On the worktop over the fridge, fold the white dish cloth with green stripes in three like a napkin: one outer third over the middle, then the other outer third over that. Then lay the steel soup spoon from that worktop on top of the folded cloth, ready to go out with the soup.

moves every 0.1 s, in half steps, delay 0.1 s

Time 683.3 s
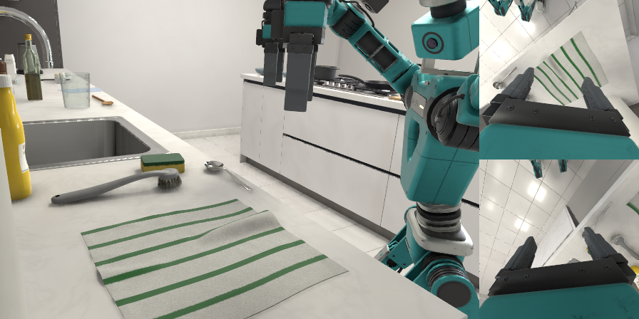C517 R517523489500600500475500403094e570481538 L517520389500600500475500403094e585478362

hold
L500500497
L500502492500502500500
L502504480500508503500
L504508469502512504500
L506512457502516504500e517524475
L507516447500522503500e520530472
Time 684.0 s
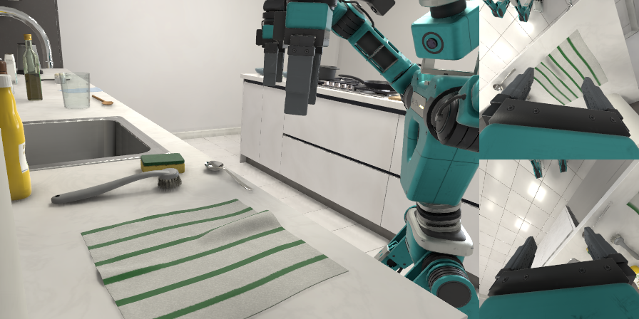C517 R517523489500600500475500403094e570481538 L518522384498600501468500405094e587482358

L507524442500528506500e519542466
L504532439500532506500e518554462
L504540442499538504500
L500548446499544504500
L495556455499550504500e498574466
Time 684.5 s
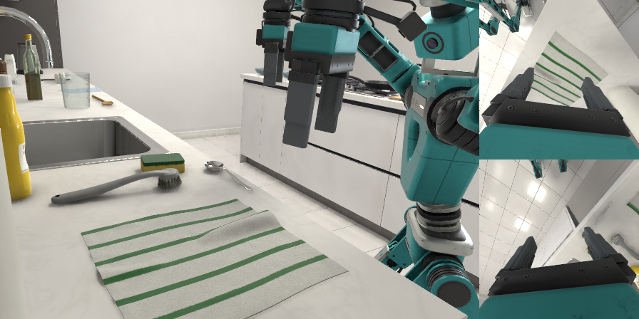C517 R517523489500600500475500403094e570481538 L519530368493600503440499420094e591498348

L488560465496556504500e488580471
L480562480493562505500e480582477
L473560494490566505500e468578485
L464554508489570506500e458574492
L456546520486572506500e449566500
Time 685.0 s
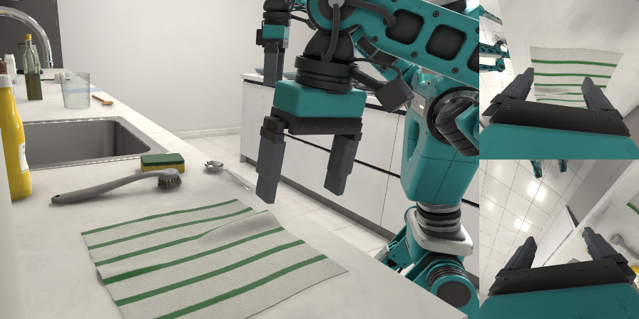C517 R517523489500600500475500403094e570481538 L514547362490599503406492466094e584520342

L448536531483574507500e441554509
L446524540481574507500e437546516
Re500500500 L446512546476572508500e436534521
L446498548475568510500e438522522
L448486550474562509500e439512526
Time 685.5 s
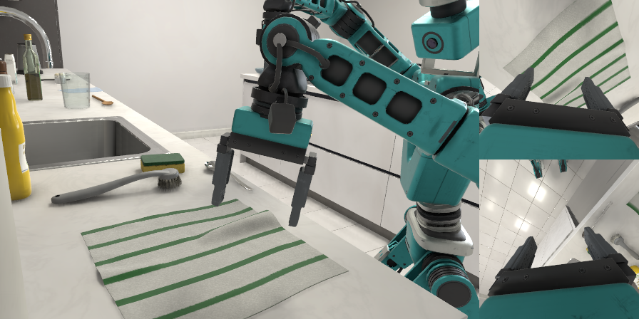C517 R517523489500600500475500403094e570481538 L499554372483598494408486537094e567531347

L453482547474556509500e448504526
L459478543474550509500e455498524
L465476539476542506500e462494522
L474476533479534505500e470492519
L480478525485526505500e478494513
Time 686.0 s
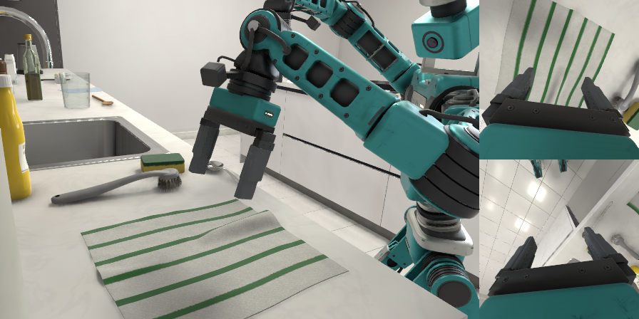C517 R517523489500600500475500403094e570481539 L488548384470594481437495578094e555530354

L487484518489518503500e484496509
L492492509493510502500e490498505
Le497500503
hold
L500500500
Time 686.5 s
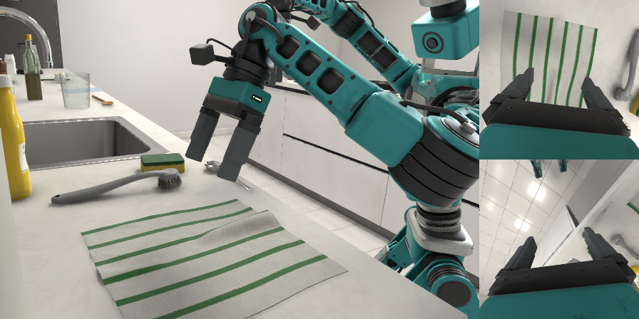C517 R517523489500600500475500403094e570481538 L485545387466591478447500585094e552530356

hold
R498502496499504501494 L497500500501500501494
R493510478493522505500 L487502499
R488520460486540506486 L476504500500500500484
R481528443481556510500 L465506501
R478532435478566513489 L457504500500498500489
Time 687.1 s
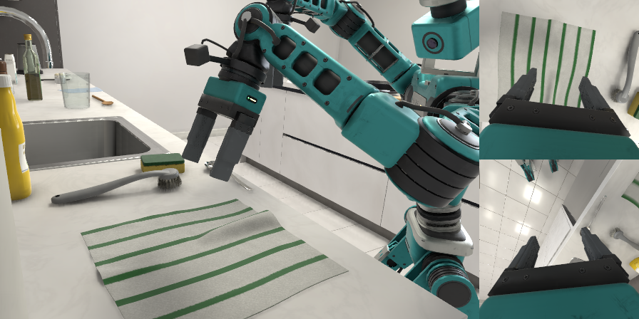C517 R516526484497600495459494409079e570481538 L482546387466591479447500585079e551530357

R476532431477568511500e505492480 L456504498
R476530431474568511490 L456506498499500501490
R476530431469568507500 L457506500
R478532432465568503490 L457504500500500500490
R476532431463566502500 L457504500
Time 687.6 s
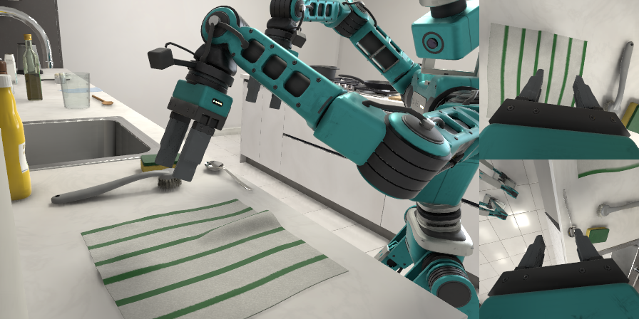C517 R508535464477595478412470462055e570481531 L469547387466591478447500584054e543530365

R476530431463566502490 L457506500501500501490
R478530432459564498500e506494457 L456506498
R478528432456560495490 L456506498499500501490
R476530431454558494500 L457506500
R478526438457552494500e500506455 L463504499
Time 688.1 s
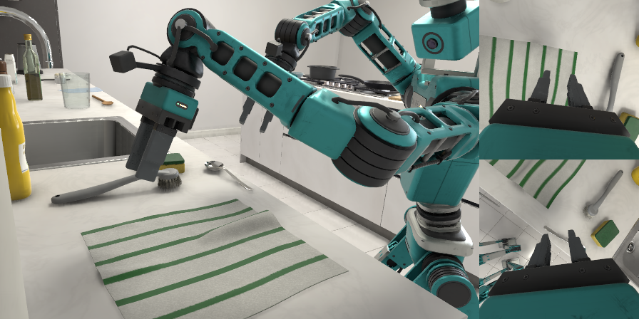C517 R502544445460584463409471531031e570480518 L457549387466592478446500584031e536529373

R488516465474532496500e491514486 L479502500
R498504490e478522518
Re474528533
R500500500e472534531
Re471542530
